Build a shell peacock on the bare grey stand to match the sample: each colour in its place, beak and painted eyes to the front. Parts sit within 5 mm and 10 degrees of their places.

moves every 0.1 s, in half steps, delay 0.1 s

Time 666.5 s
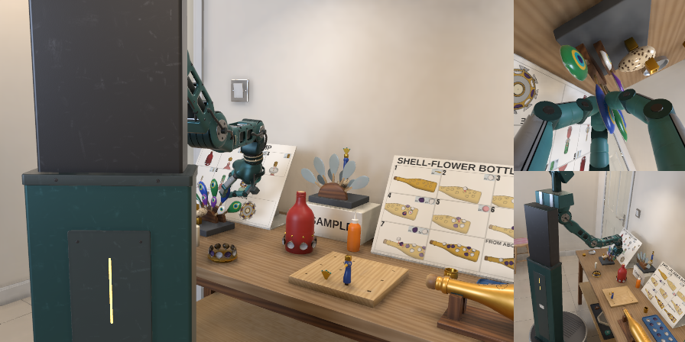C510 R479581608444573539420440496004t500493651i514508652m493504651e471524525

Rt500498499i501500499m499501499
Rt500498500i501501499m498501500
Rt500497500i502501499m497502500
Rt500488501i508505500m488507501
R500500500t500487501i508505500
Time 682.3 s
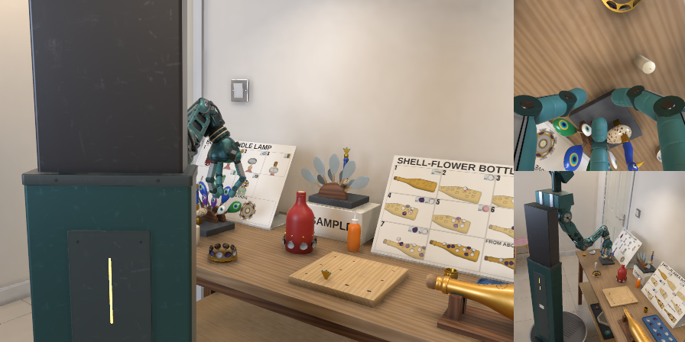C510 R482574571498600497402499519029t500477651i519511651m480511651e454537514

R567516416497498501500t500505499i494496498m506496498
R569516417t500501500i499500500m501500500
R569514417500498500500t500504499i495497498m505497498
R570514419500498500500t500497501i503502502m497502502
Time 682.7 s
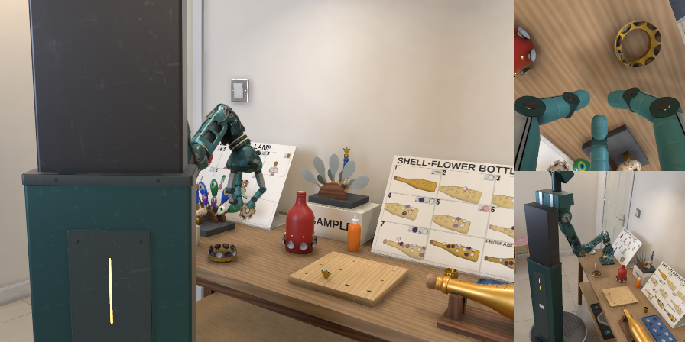C510 R496578552497600497402498518024t500479651i517510651m483510651e457543500

R570512419498496499500t500498501
R570512419i504502502
R571512418500498500500
R571512418500498500500
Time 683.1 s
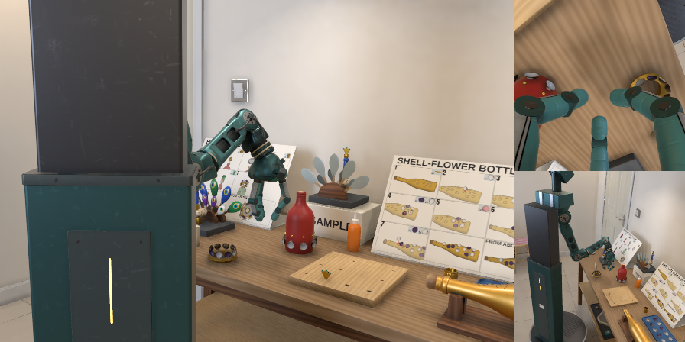C510 R512580534497600497401497516029t500477652i520511652m480511652e460546489

R571512418
R570514419499498497500
R570516419499496497500
R568518418
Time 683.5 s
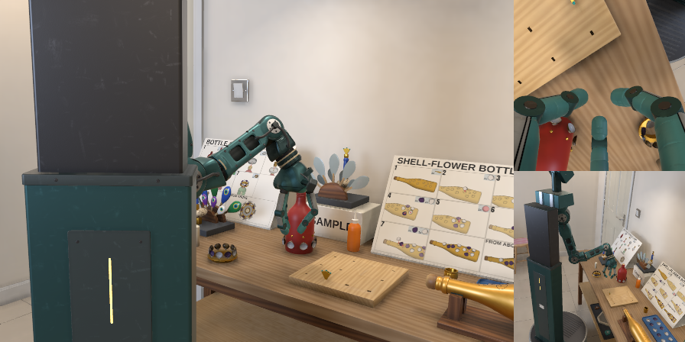C510 R527583516497600496401497513030t500477652i520512652m480512652e462547482

R568522418498498499500
R564528427
R553536440500498500500
R536536458
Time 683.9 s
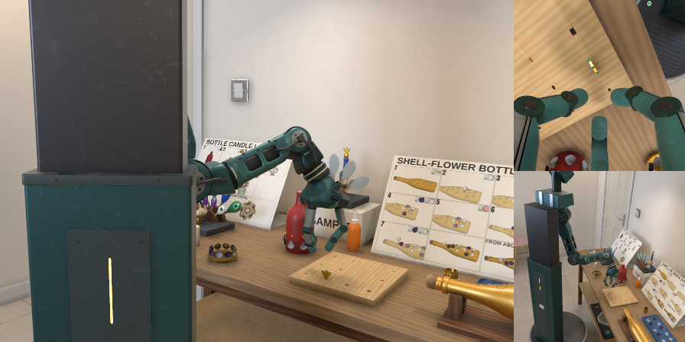C510 R541590499496600496401497512030t500477652i520512652m480512652e466546478

R518530480
R506520494
hold
hold
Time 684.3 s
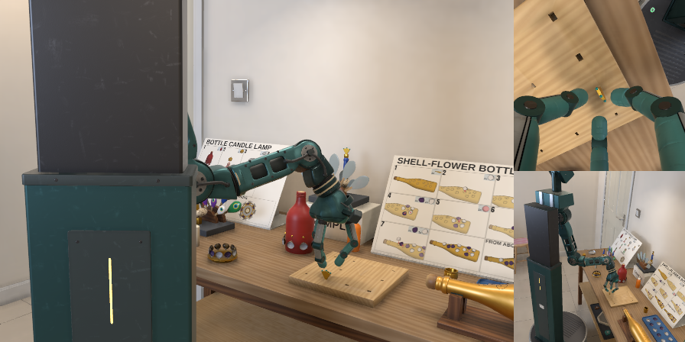C510 R543594496497600496401497512030t500477652i520512652m480512652e467546477

R500500500
hold
R500508500
R500520500
R500528500
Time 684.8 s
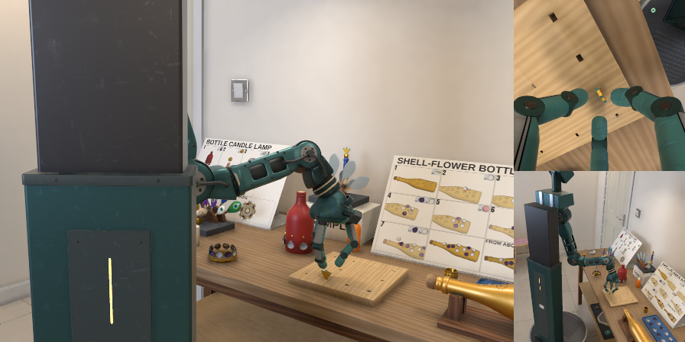C510 R543596496497600496401497512030t500477652i520512652m480512652e466546477

R500530500
R500524500
R500512500
hold
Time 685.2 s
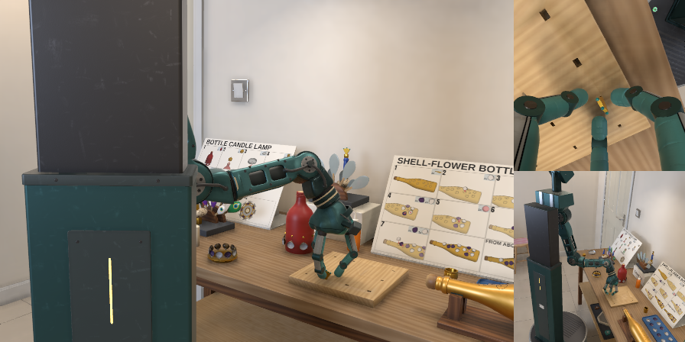C510 R543601496497600496401497512030t500477652i520512652m480512652e466547477

hold
Rt500505500i496497500m504498500
hold
Rt500505500i495497500m504498500
Rt500505500i495497500m504497500
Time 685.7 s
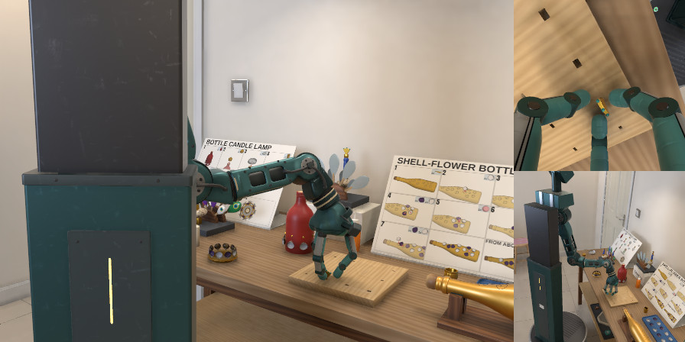C510 R543601496497600496401497512022t500481652i517510653m483510652e466547477

Rt500505500i495497500m504498500
Rt500505500i495497500m504497500
Rt500505500i495497500m505497500
Rt500505500i495497500m505497500
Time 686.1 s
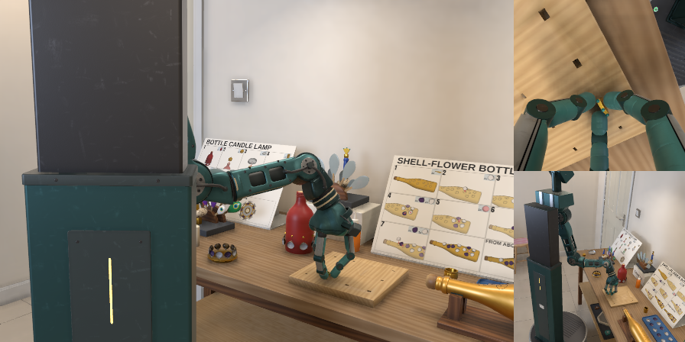C510 R543601496497600496401497512010t500487652i511506653m487507653e466547477

Rt500500499i499499499m505497500
Rt500499500m506497500
Rm506496499
Rt500504499i493496497m504498497
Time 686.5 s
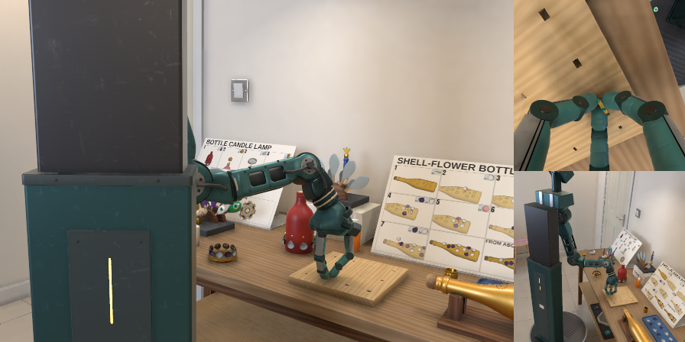C510 R543601496497600496401497512007t500488653i511507653m492505654e466547477

R500500500498500499500t500507497i489493495m508495494
Rt500507496i488493494m509495493
Rt500506497m508495495
R500494500
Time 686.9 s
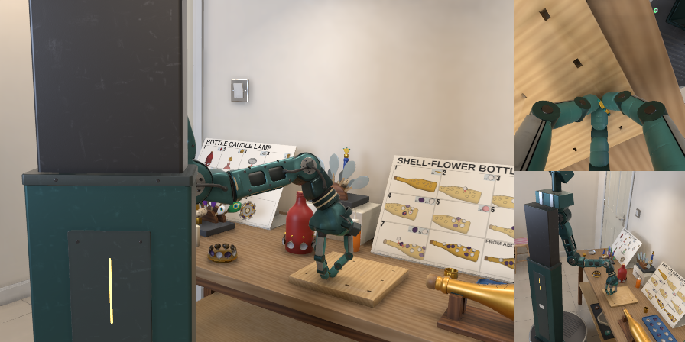C510 R543601496497600495401498512002t500491651i511506653m494504652e466547477

R500482500i488493493m508495495
R496468503t500506497
R494458508
R481452524i487493493
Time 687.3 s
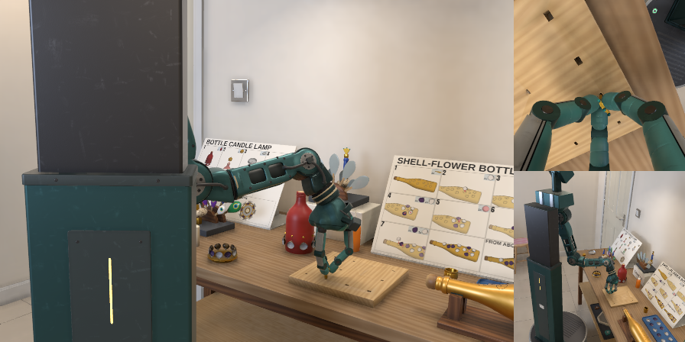C510 R543596497497600495401498512002t500491651i510506653m494504652e466547478

R463452544m509495494
R447456562t500507497i486492492
R438458574t500508496i485491491m511494493
R433462580502502501500
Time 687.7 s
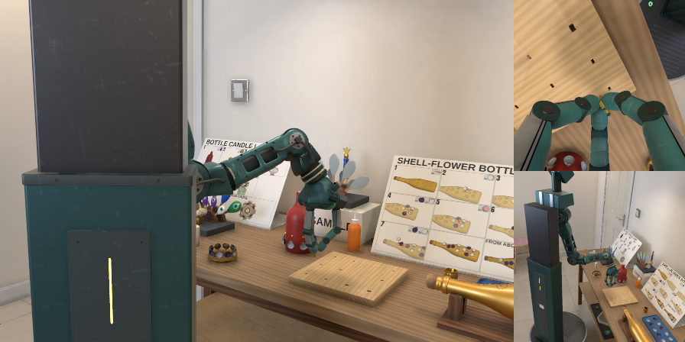C510 R534586508498600495401498512002t500492651i510506653m494504652e463547481

R432466582t500507496
R432470582
R431474583499502502500
R430478585
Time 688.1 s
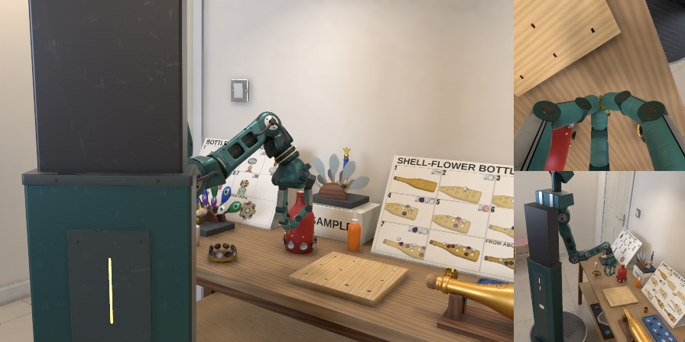C510 R519579525498600496401499513001t500492651i510506653m494503652e461546487

R430478585
R429478582501502503500
R429480582
R430482585
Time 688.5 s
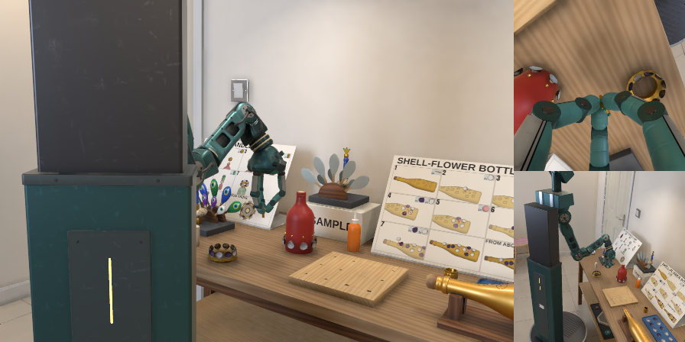C510 R504574544498600496401498514001t500492651i510506653m494503652e459543498

R432482586502500501500
R435480588503500499500
R439478590505498498500
R440478588505496498500
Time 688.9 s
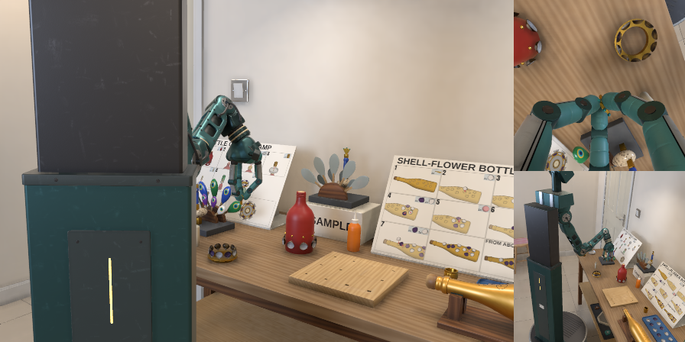C510 R489570563498600497401499514001t500492651i510506653m494503652e456538511

R440478588505496498500
R437476589506498501500
R434474585
R430472581
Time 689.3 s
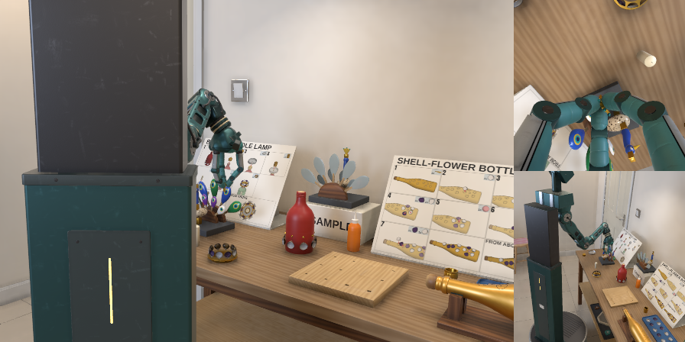C510 R476565583499600500401499512001t500492651i510506653m494503652e451528526

R423472572498504504500
R427480561494508503500
R439492551495506502500
R456504536496504503500
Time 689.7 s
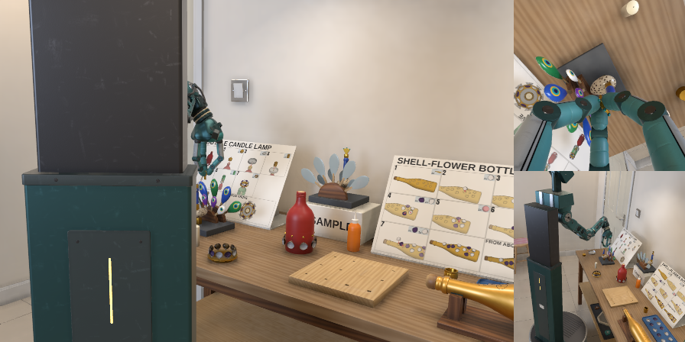C510 R460560598498600497401498516001t500492651i510506653m494503652e444513539

R477514517
R494516506
R499508502
hold
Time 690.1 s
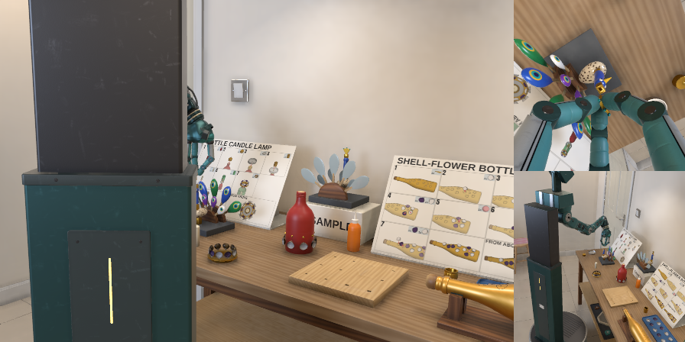C510 R456563602497600496402498517001t500492651i510506653m494503652e442510542

hold
hold
R503502499497502501500
R504506497494502503500
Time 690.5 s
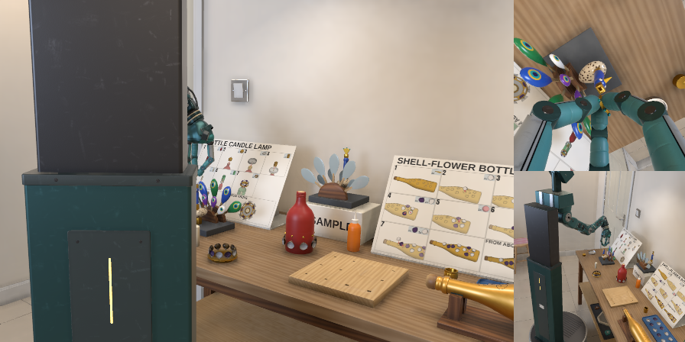C510 R456563602496600495402497518001t500492651i510506653m494503652e443509542

R505510498492502507500
R505510498493502505500
R503510499
R500510500
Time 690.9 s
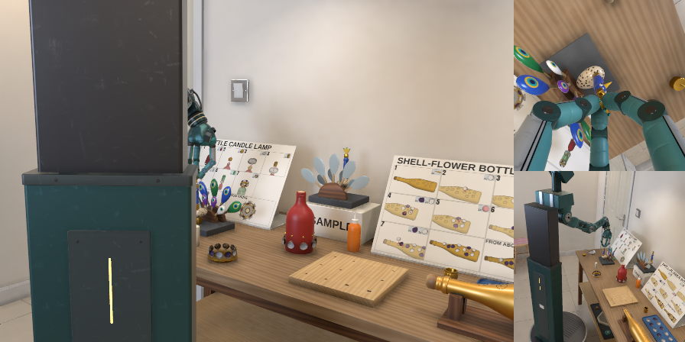C510 R456565601493599490402495519001t500492651i510506653m494503652e444505544

R498510499500500500500
R498510499
R500512500
R500510500
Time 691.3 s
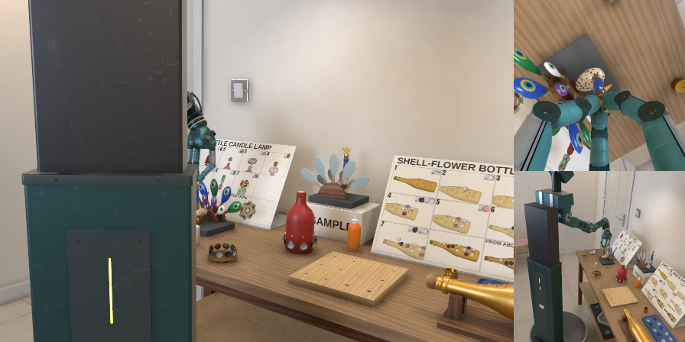C510 R456568601493599490402495519001t500492651i510506653m494503652e444505544

R500506500
hold
hold
Rt500505497i487493492m508495494
Rt500497499i496498496m499500498
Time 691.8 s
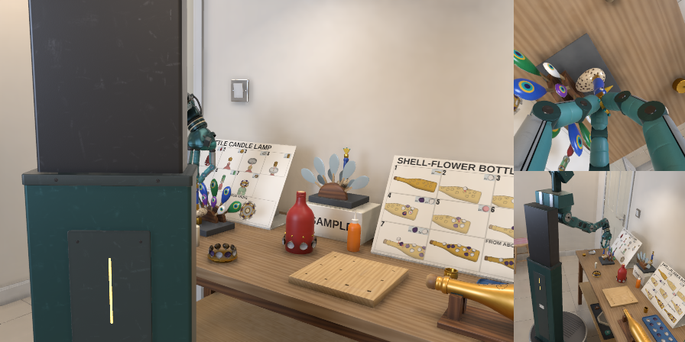C510 R456568601493599490402495519001t500492651i510506653m494503651e444505544

Rt500488501i506504499m489506501
Rt500486502i509505500m486508502
Rt500488502i510506501m486508502
Rt500495501i506503501m493504501
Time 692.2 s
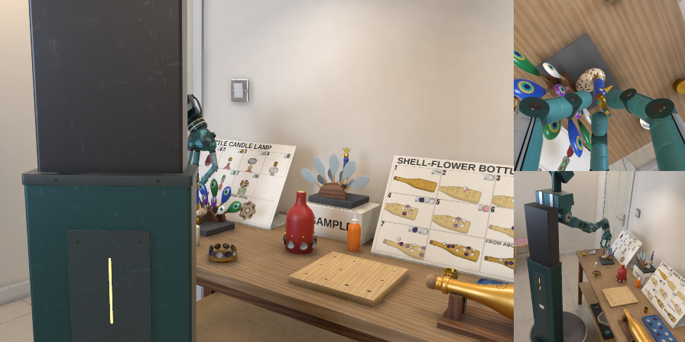C510 R456568601493599490402495519026t500478652i518510652m482511652e444505544

Rm498501500
hold
R500494500
R500484500
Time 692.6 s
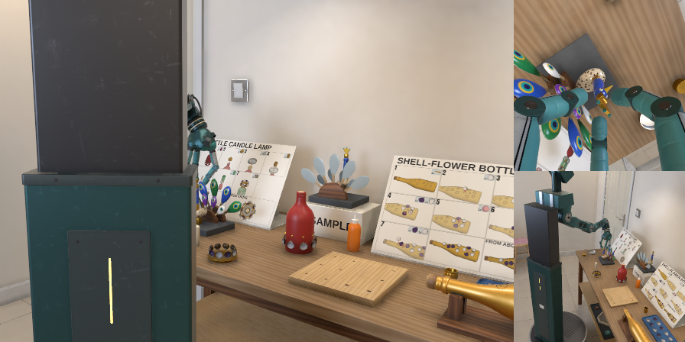C510 R456568601493599490402495519031t500476653i520512653m479512652e444505544

R501476498500498500500
R504470497501494498500
R506470494502488496500t500495500i504503500m496502500
R508472489504482493500t500490500i509505500m491505500
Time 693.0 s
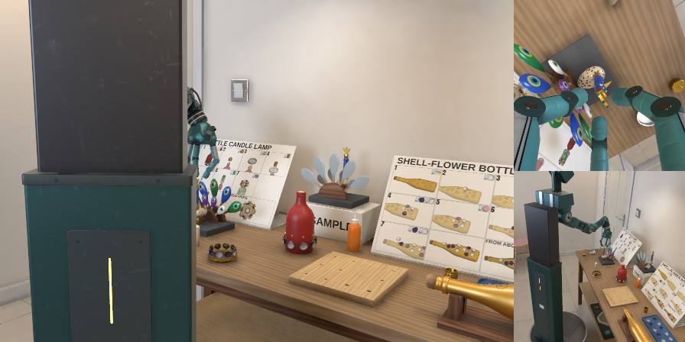C510 R457562601495599491401496514032t500475653i521512653m479512652e444508542

R510474485504478493500t500485500i513508500m487508500
R510476485504480493500t500485500i514508500m486508500
R512480486503486495500
R512486486502492496500m495503500
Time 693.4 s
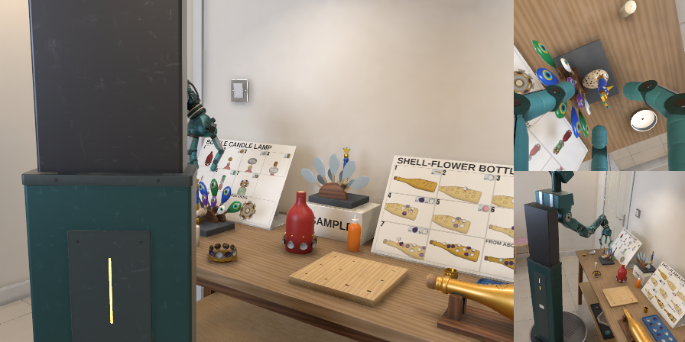C510 R459557598501600494400501500067t500458653i536521653m464521653e443516537

R510490490
R506496494500498500500
hold
hold
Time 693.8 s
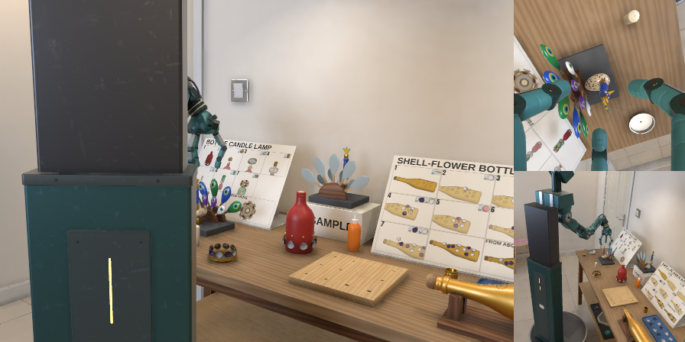C510 R461555596501600494400501498070t500457653i538522653m463522653e444518536

hold
hold
hold
hold
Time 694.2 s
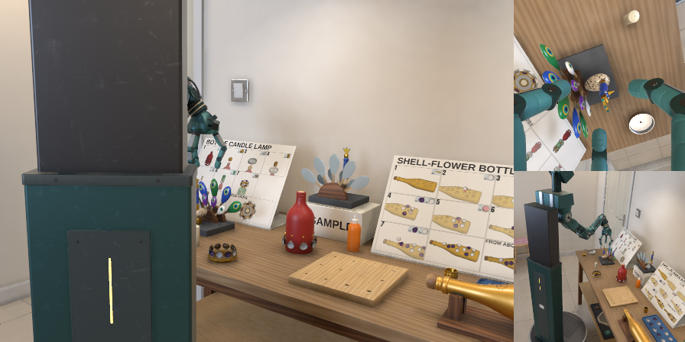C510 R461555596501600494400501498070t500457653i538522653m463522653e444518536

hold
hold
hold
hold
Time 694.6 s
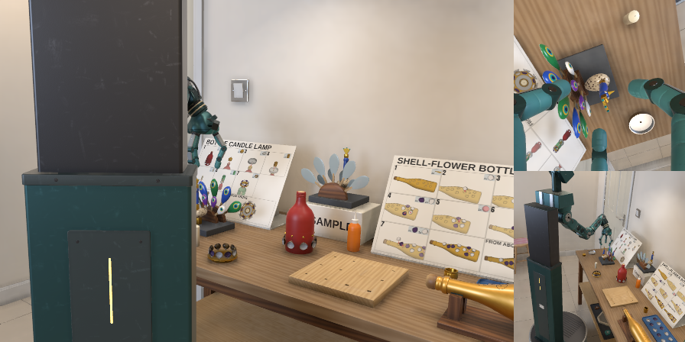C510 R461555596501600494400501498070t500457653i538522653m463522653e444518536

done
